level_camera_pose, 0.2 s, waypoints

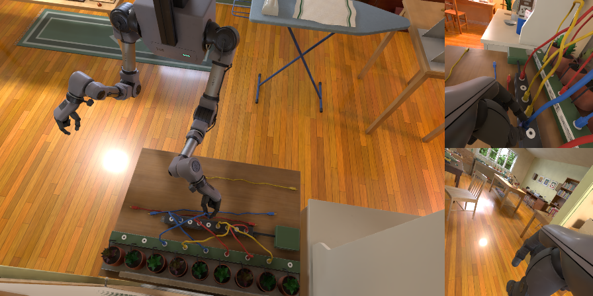R -624 979 619, -6 97 -25, -76 -20 -62, 11, tips 15 28 124, 22 64 125, 5 43 74, -11 40 66, -27 38 59. L -18 1072 279, -14 73 -67, -98 -21 -2, 0, tips 10 -39 123, 21 -57 125, 5 -45 63, -12 -43 56, -28 -40 51. Base. Camera 1158, 3 87 48, 100 -3 0
R344745405494597475424480438011t500500500i500500500m500500500r500500500l500500500 L496768320486573433402479498000t500500500i500500500m500500500r500500500l500500500 B500500500

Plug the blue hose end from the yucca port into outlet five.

Ri500499500r500500499 Lt508480492i498521490
